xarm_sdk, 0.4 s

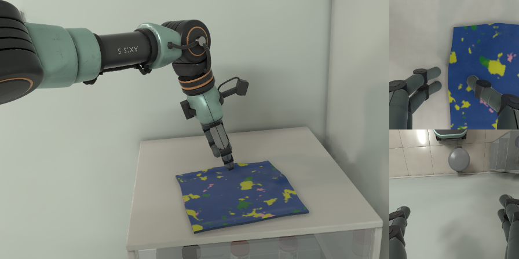R 623 19 1286, 0 0 -100, 0 100 0, 126, tips 0 -75 146, 12 74 147, -12 74 147. L 440 771 916, 27 11 -96, 12 -99 -8, 37, tips 0 28 145, 12 -27 146, -12 -26 147. Camera 366 27 1277, 3 93 -38, 100 -6 -7
right.set_servo_cartesian([623.4, 19.0, 1286.4, -179.9, -0.2, 180.0])
right.set_gripper_position(850)
right.move_thumb(0.0, -74.9, 145.6)
right.move_index(11.5, 73.6, 146.7)
right.move_middle(-11.5, 73.6, 146.7)
left.set_servo_cartesian([439.6, 771.1, 916.2, -175.3, -16.1, 5.3])
left.set_gripper_position(250)
left.move_thumb(0.0, 27.5, 145.2)
left.move_index(11.5, -27.3, 146.5)
left.move_middle(-11.5, -26.1, 146.6)

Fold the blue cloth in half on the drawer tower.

right.set_servo_cartesian([623.3, 18.7, 1286.4, -180.0, -0.1, 180.0])
left.set_servo_cartesian([439.5, 771.2, 905.9, -175.0, -16.1, 5.8])
left.set_gripper_position(228)
left.move_thumb(0.0, 26.1, 144.7)
left.move_index(11.5, -24.8, 147.2)
left.move_middle(-11.5, -25.5, 146.1)
